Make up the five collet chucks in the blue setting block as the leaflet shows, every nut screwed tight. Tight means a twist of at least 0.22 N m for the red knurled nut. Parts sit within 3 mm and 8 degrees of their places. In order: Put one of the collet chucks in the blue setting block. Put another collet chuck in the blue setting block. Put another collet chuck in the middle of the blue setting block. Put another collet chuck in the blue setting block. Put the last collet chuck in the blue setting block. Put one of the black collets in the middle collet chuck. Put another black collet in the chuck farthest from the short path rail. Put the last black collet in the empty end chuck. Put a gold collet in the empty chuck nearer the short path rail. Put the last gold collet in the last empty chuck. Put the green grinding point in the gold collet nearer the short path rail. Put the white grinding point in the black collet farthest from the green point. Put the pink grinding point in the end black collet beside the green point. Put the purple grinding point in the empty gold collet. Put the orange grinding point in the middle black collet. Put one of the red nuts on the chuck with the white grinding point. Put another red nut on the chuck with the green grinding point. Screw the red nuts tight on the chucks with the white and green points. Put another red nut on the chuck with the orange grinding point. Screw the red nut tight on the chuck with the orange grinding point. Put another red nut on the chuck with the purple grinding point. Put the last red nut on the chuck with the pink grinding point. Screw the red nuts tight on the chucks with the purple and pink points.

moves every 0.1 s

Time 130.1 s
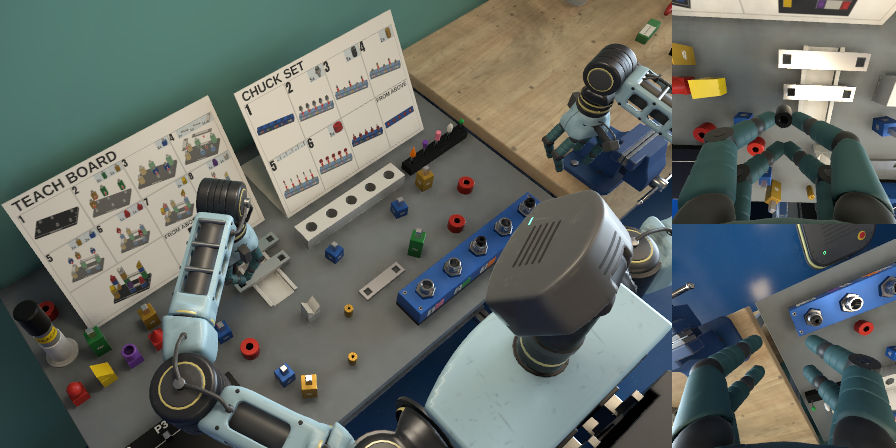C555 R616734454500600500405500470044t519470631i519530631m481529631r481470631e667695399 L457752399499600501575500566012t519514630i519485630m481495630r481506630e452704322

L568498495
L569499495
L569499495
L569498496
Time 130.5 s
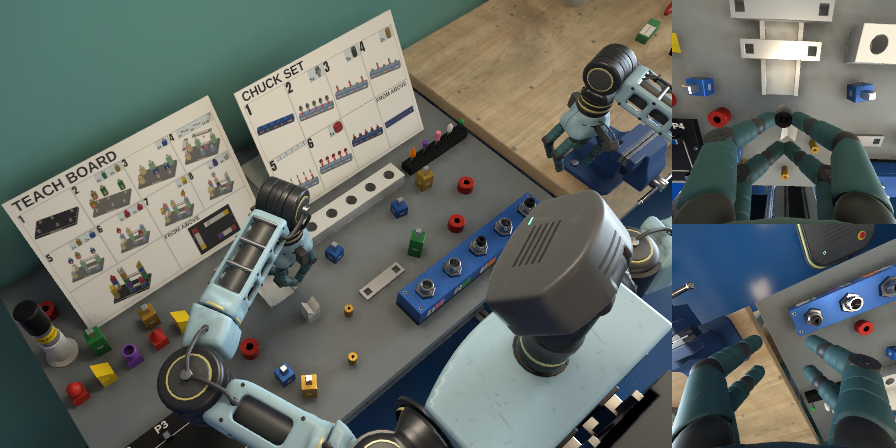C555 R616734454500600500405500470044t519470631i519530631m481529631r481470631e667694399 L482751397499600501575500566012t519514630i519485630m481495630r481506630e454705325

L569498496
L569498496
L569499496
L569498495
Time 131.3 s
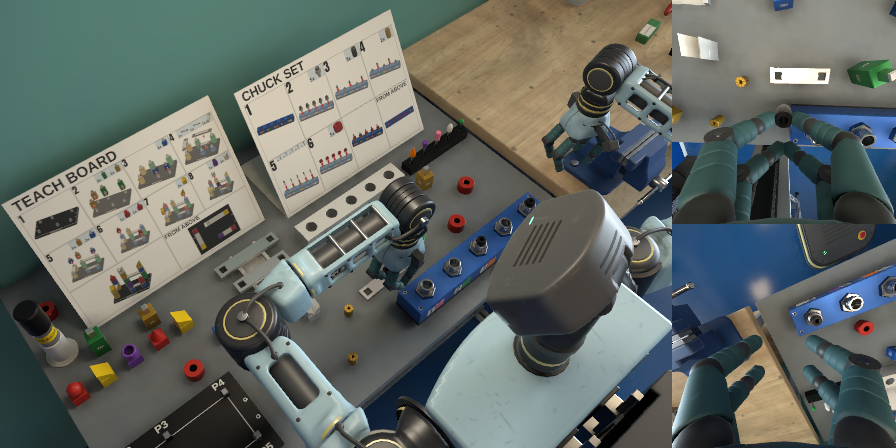C555 R616734454500600500405501470044t519470631i519530631m481529631r481470631e667694399 L530750395499600500575500566012t519514630i519485630m481495630r481506630e470706345

L560502496
L547507496
L531510497
L515508498
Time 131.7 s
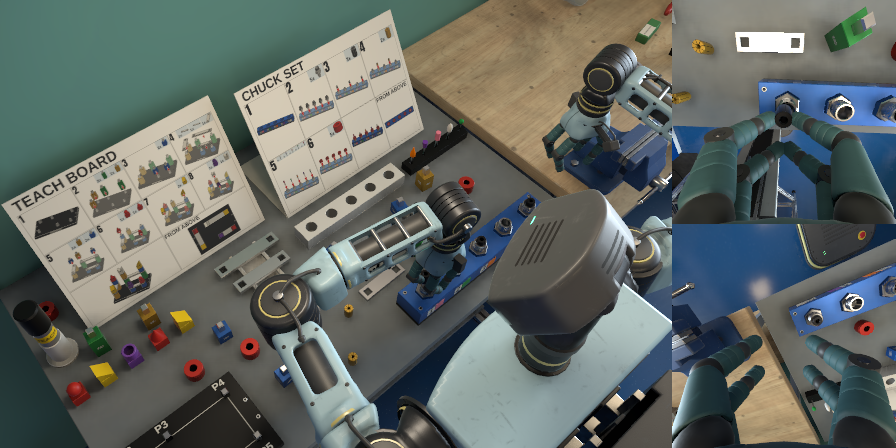C555 R616734454500600500405500470044t519470631i519530631m481529631r481470631e667695399 L546753394499600500575501566012t519514630i519485630m481495630r481506630e481707353

L506504499
hold
hold
hold
L500506498
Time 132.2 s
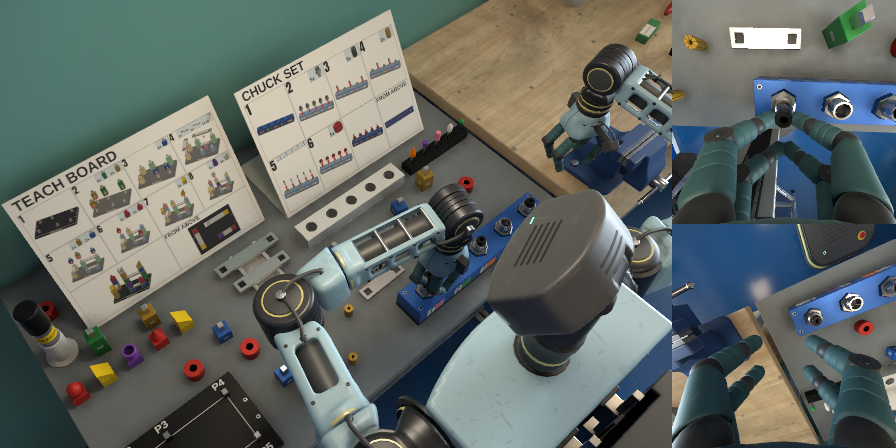C555 R616734454500600500405500470044t519470631i519530631m481529631r481470631e667695399 L547754394500600500575500566012t519514630i519485630m481495630r481506630e483708353

L500513498
L500515498
L500511498
L500507498
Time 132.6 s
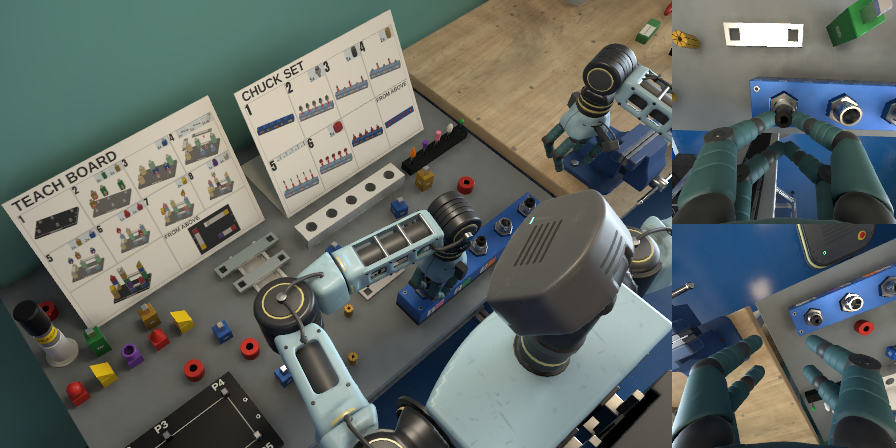C555 R616734454500600500405500470044t519470631i519530631m481529631r481470631e667695399 L547759394500600500575500566012t519514630i519485630m481495630r481506630e482710353

L500505498
hold
hold
hold
Lt500496499i500508497m500507497r500493497
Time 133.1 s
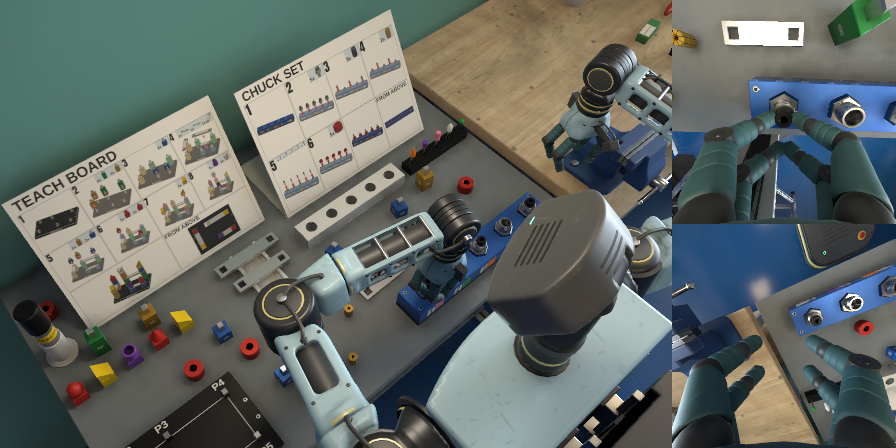C555 R616734454500600500405500470044t519470631i519530631m481529631r481470631e667694399 L547760394500600500575500566012t519514630i519485630m481495630r481506630e482710353

Lt500499500i500499500m500501500r500501500
Lt500502500i500498500m500498500r500502500
Lt500504500i500496500m500496500r500504500
Lt500511500i500490500m500484500r500515500
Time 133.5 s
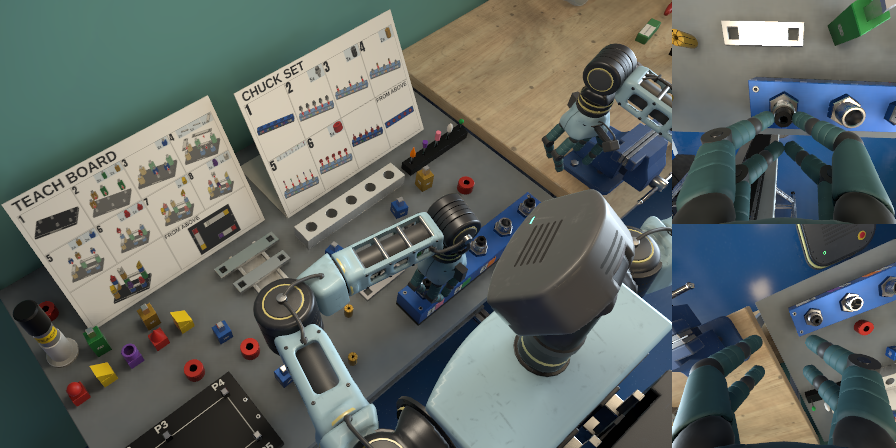C555 R616734454500600500405500470044t519470631i519530631m481529631r481470631e667695399 L547760394500600500575500566019t519517631i519482631m481492631r481509630e482710353

Lt500517500i500485500m500480500r500519500
Lt500510500i500491500
Lt500504500i500496500m500490500r500510500
hold
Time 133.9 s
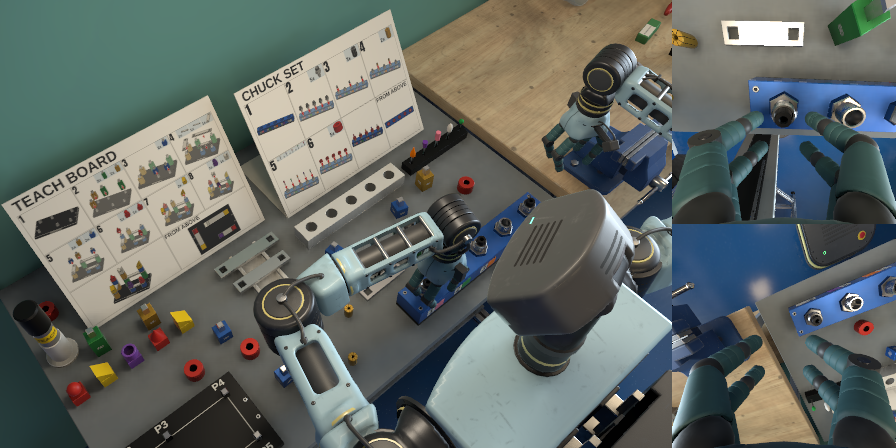C555 R616734454500600500405500470044t519470631i519530631m481529631r481470631e667695399 L547760394500600500575500566041t519529631i519471631m481474631r481526631e482710353

hold
L499494499m500499500
L499484499
L489476497500503500500
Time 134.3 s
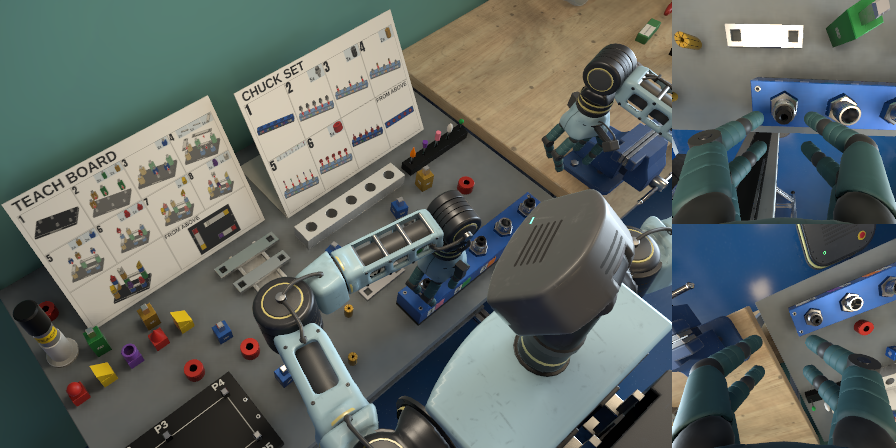C555 R616734454500600500405500470044t519470631i519530631m481529631r481470631e667695399 L547757394500600500575500566041t519528631i519471631m481473631r481527631e482709353

L472474493500507500500
L454481489500512500500
L441493486500515500500
L436505485499518500500
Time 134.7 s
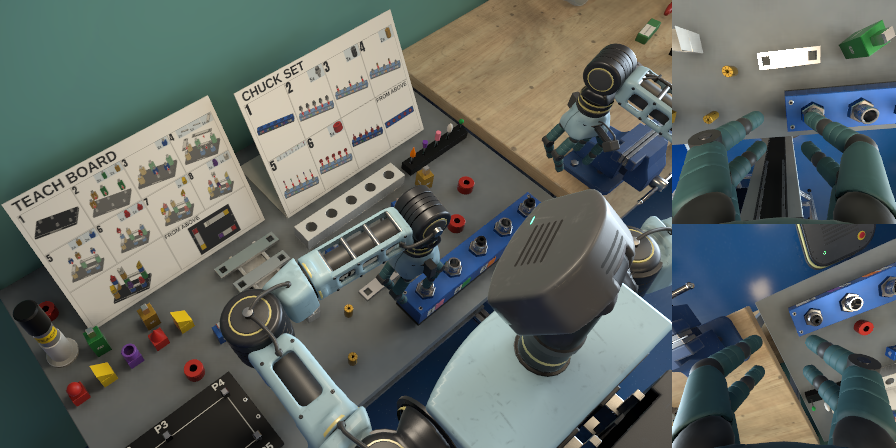C555 R616734454500600500405500470044t519470631i519530631m481529631r481470631e667695399 L531751391500600501584499554041t519528631i519472631m481472631r481527631e472706346

L435513485499519501500
L441523486499518501500
L452534488500516501500
L467540491500513500500
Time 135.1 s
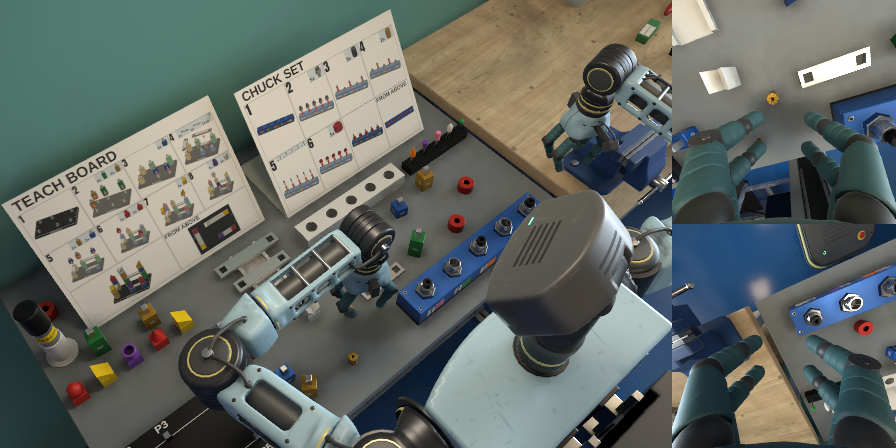C555 R616734454500600500405500470044t519470631i519530631m481529631r481470631e667695399 L511760387500600500594500535041t519528631i519472631m481472631r481527631e459709332

L481536495500509501500
L492525497500505501500
L498513498
hold
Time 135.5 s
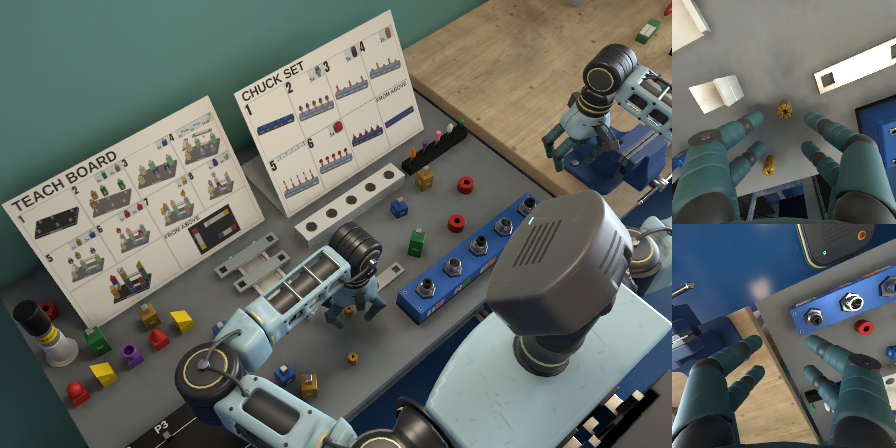C555 R616734454500600500405500470044t519470631i519530631m481529631r481470631e667695399 L508769386500600500596500529041t519528631i519472631m481472631r481527631e457713329

hold
hold
L500505498t500496500i500505500m500504500r500496500
L501510498500501499500
L501514498t500496500m500504500r500496500
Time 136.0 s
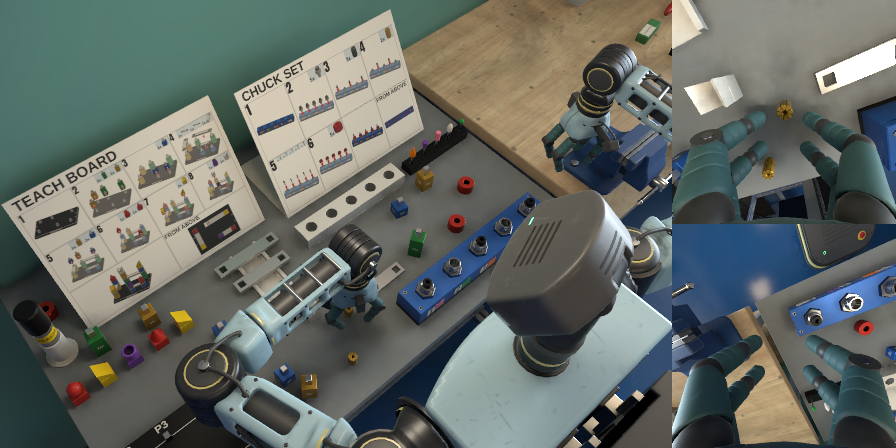C555 R616734454500600500405500470044t519470631i519530631m481529631r481470631e667695399 L508770386500600500596500529035t519526631i519474631m481475631r481525631e457714328

L500514498t500496500i500505500m500504500r500496500
Lt500496500i500504500m500504500r500496500
L500504499t500496500i500504500m500504500r500496500
Lt500496500i500504500m500504500r500496500
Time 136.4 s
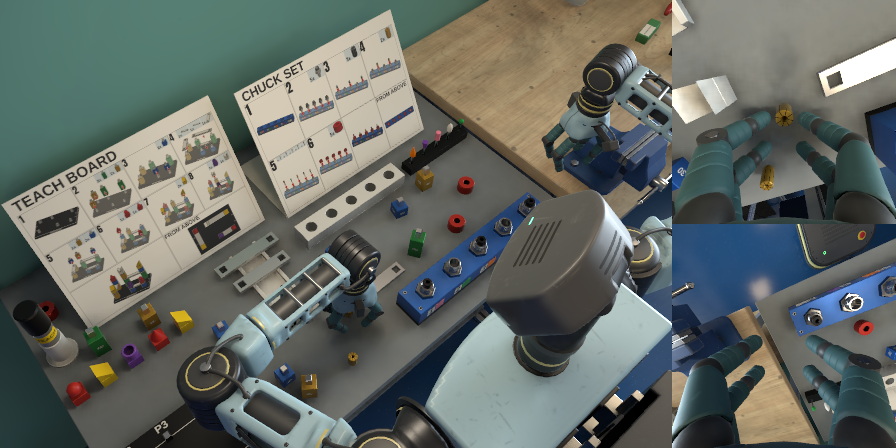C555 R616734454500600500405500470044t519470631i519530631m481529631r481470631e667694399 L508774386501600500596500528026t519521631i519479631m481479631r481521631e457715328

L500500499t500496500i500504500m500504500r500496500
Lt500496500i500504500m500504500r500496500
Lt500496500i500504500m500504500r500496500
Lt500496500i500504500m500504500r500496500
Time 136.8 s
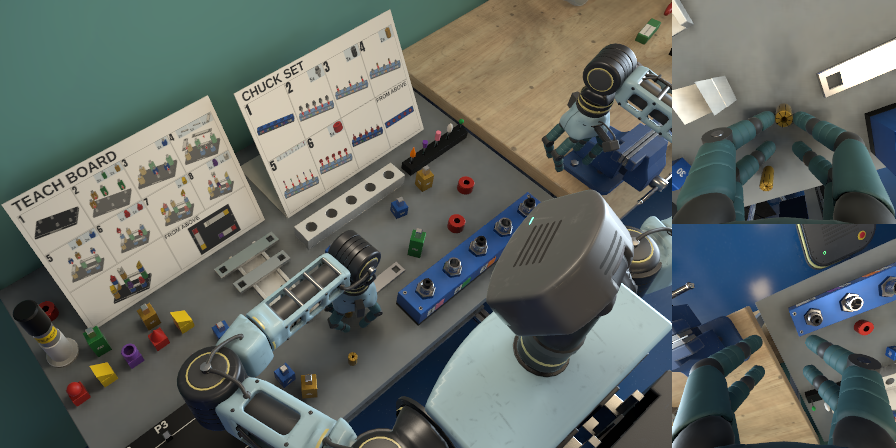C555 R616734454500600500405500470044t519470631i519530631m481529631r481470631e667695399 L508774386501600500596500528017t519516631i519483631m481483631r481517631e458715328

Lt500496500i500504500m500504500r500496500
Lt500501500i500499500m500501500r500499500
Lt500497499i500506498m500504499r500496499
Lt500493497i500512495m500510496r500490496
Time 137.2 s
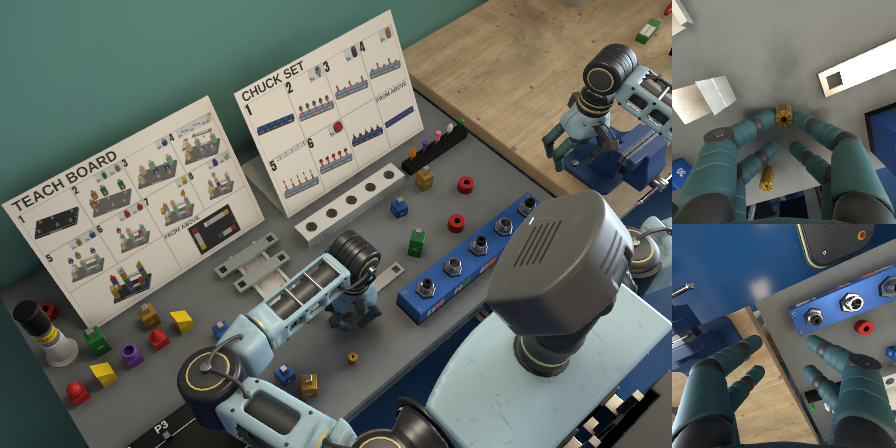C555 R616734454500600500405500470044t519470631i519530631m481529631r481470631e667695399 L508774386501600500596500528016t519516631i519484631m481486631r481514631e458715328

Lt500489496i500517493m500514494r500486494
hold
Lt500489496i500516493m500508496r500492496
Lm500507497r500493497
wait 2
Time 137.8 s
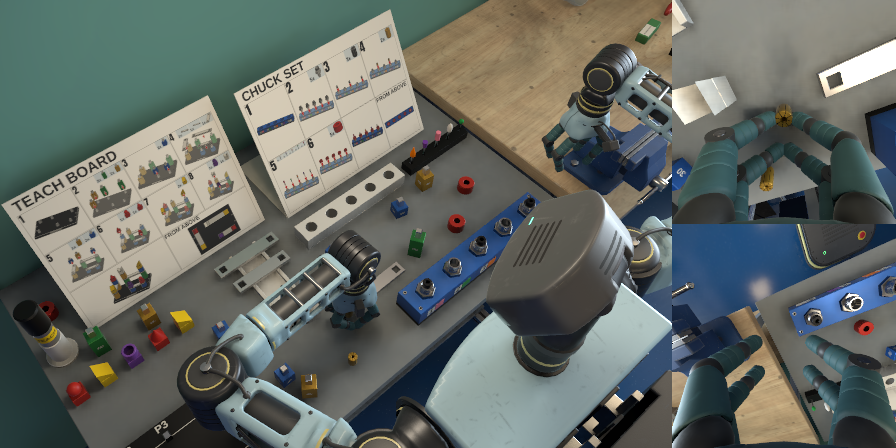C555 R616734454500600500405500470044t519470631i519530631m481529631r481470631e667695399 L508774386501600500596500528012t519514630i519485631m481494628r481506628e458715328

L500489499500502500500
L501477499500505501500
L506461501500512501500
L514451504500520500500
